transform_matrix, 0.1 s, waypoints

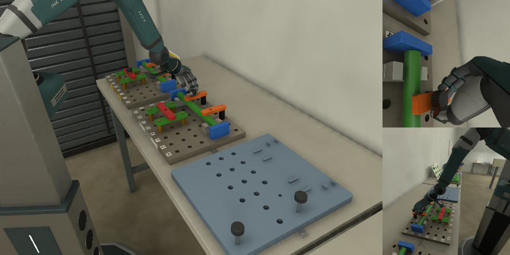R 441 -483 954, -15 -42 -90, 94 -35 0, 27, tips 15 25 125, 24 68 126, 7 67 126. Base. Camera -733 -509 1529, 84 3 -54, 0 -100 -6
matrix: 0.311 0.938 -0.154 0.441 0.840 -0.347 -0.416 -0.483 -0.444 0.000 -0.896 0.954; gripper: 0.027; thumb: 0.015 0.025 0.125; index: 0.024 0.068 0.126; middle: 0.007 0.067 0.126
base: 0.000 0.000 0.000

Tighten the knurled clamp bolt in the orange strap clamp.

matrix: 0.493 0.858 -0.143 0.441 0.822 -0.513 -0.247 -0.485 -0.286 0.004 -0.958 0.954; gripper: 0.009; thumb: 0.020 0.064 0.108; index: 0.021 0.049 0.119; middle: 0.005 0.049 0.117
